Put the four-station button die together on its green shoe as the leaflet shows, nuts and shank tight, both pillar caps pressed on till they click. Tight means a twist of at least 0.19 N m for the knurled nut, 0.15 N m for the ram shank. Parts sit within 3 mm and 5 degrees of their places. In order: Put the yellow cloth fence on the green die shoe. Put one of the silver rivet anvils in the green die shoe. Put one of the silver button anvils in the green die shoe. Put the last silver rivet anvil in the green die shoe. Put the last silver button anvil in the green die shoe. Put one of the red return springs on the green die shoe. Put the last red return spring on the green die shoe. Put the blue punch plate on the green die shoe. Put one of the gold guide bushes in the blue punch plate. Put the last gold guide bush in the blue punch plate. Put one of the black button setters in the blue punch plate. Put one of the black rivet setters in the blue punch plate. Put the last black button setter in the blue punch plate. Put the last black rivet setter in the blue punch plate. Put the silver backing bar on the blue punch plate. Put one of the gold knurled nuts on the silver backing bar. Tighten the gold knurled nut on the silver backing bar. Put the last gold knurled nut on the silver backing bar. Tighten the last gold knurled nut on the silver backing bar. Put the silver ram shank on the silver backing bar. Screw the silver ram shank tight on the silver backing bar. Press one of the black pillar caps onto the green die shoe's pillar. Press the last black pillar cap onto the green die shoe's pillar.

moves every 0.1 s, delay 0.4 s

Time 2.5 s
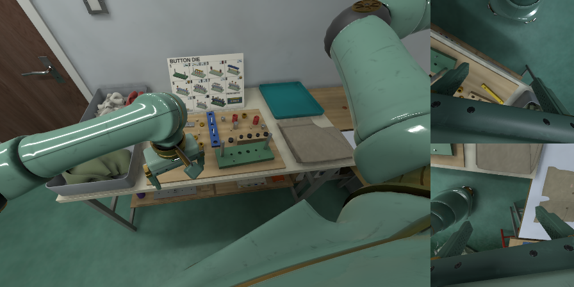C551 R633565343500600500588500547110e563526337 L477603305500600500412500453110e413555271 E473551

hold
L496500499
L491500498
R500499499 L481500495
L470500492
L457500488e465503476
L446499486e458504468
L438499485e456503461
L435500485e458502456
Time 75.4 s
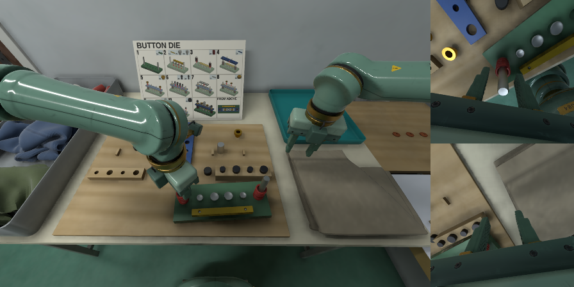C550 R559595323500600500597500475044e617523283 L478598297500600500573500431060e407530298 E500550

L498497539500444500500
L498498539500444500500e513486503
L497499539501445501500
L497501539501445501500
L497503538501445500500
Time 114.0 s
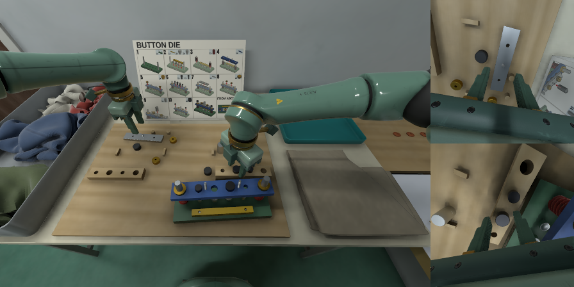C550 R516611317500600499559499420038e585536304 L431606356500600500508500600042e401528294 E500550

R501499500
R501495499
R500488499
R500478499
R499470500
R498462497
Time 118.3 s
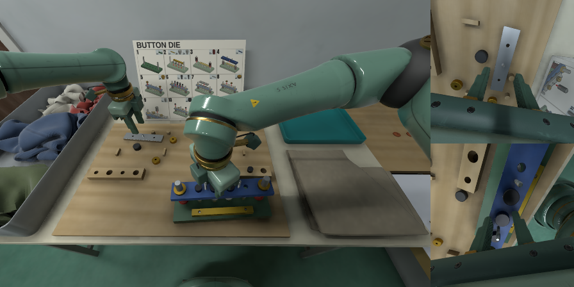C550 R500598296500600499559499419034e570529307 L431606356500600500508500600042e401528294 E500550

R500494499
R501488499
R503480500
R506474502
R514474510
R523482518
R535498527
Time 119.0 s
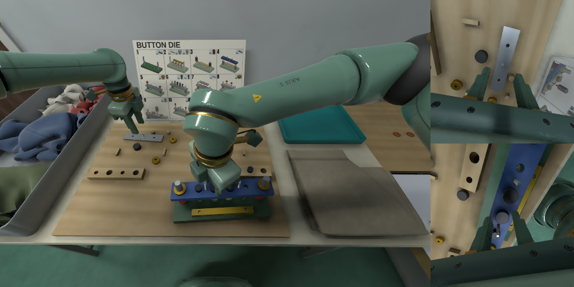C550 R500595296500600499559499419034e570527306 L431606356500600500508500600042e401529294 E500550

R543514533
R544527533500499500500
R539534529
R529532520
R518526513
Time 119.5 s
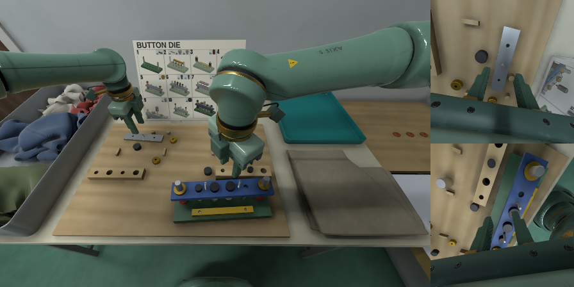C550 R512587306500600499559500419034e581521303 L431606356500600500508500600042e401529294 E500550

R508517505
R502509500
R500503498
hold
hold
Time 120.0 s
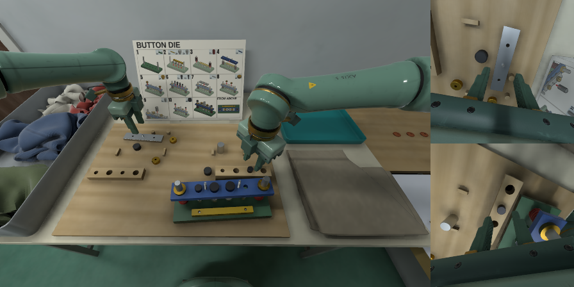C550 R527602317500600499559499420034e595529300 L431606356500600500508500600042e401528294 E500550

R499504500500503500500
R498509500500505500500
R499513500500504500500
R499514500
R499512500
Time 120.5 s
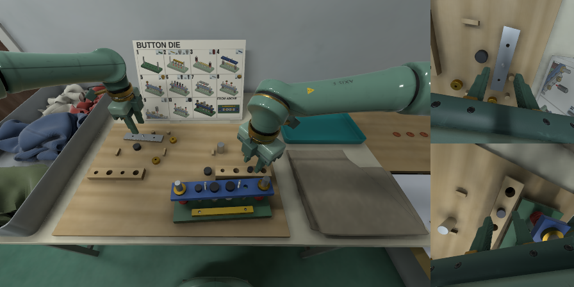C550 R527604317500600499559500419034e595530300 L431606356500600500508500600042e401528294 E500550

R500508499
R501504499
R501501499501500500466
hold
hold
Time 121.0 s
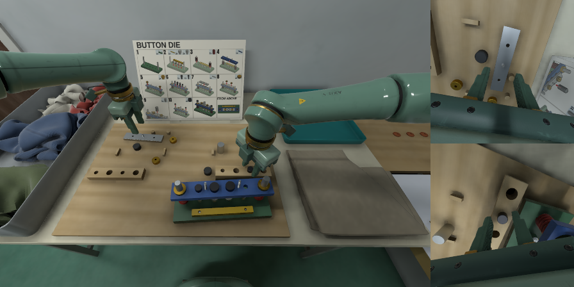C550 R527611317500600499555499417034e594534300 L431606356500600500508500600042e401529294 E500550

hold
R499498499
R499494499
R499488500
R500479500
R500471498
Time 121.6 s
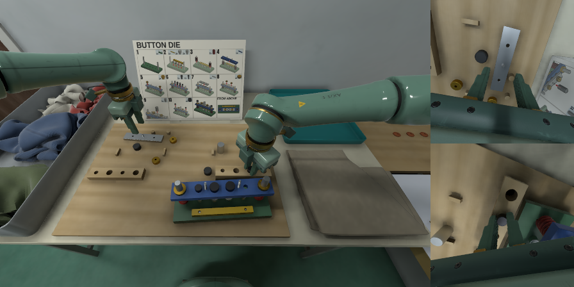C550 R527611317500600500555500417016e594535300 L431606356500600500508500600042e401528294 E500550

R499463497
R497458493
R493462482
R490470471
R488482464
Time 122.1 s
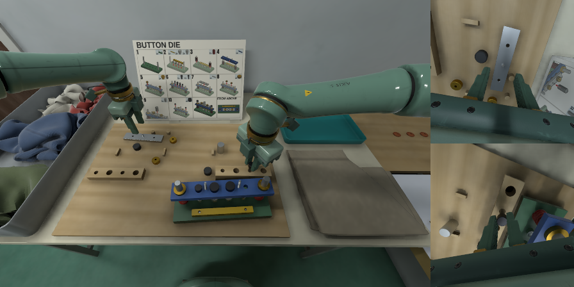C550 R527603317500600500555500417016e595530300 L431606356500600500508500600042e401528294 E500550

R488492463
R490498471
R493500481
R496500491
R499500496
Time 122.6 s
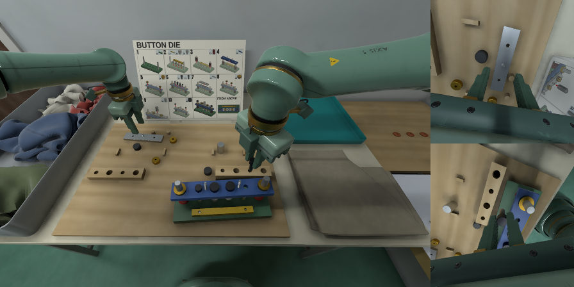C550 R523586306500600500555500417016e594521299 L431606356500600500508500600042e401529294 E500550

R500500499
hold
hold
hold
R500503500
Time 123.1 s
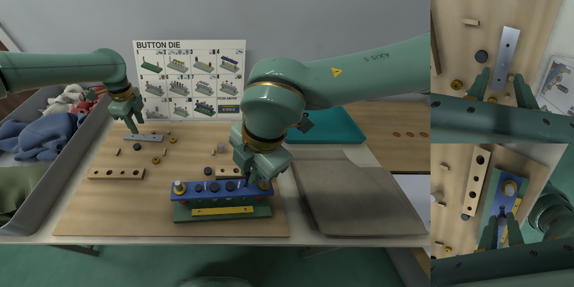C550 R520586297500600500555500417016e591521300 L431606356500600500508500600042e401529294 E500550

R500506499
R500506499
R500505499
R500504499
R500504499
R500504500
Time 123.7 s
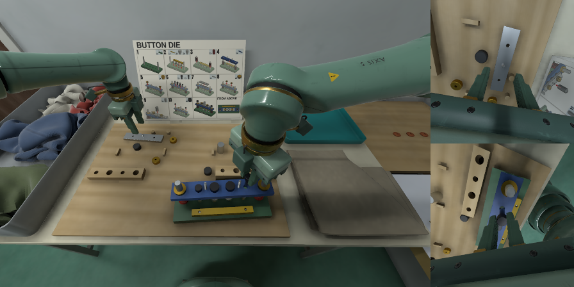C550 R520588297500600500555500417016e591521300 L431606356500600500508500600042e401528294 E500550

R500503500
hold
hold
hold
R500505499 L500503500
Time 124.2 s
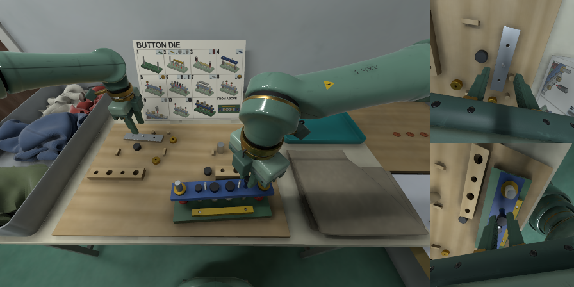C550 R520590298500600500555500417016e591523300 L431606356500600500508500600042e401528294 E500550

R500510498 L500509501
R501513498 L500518500
R501513499 L501523499
R500510499 L500523499
R500506499 L500520499
R499503499 L499515500
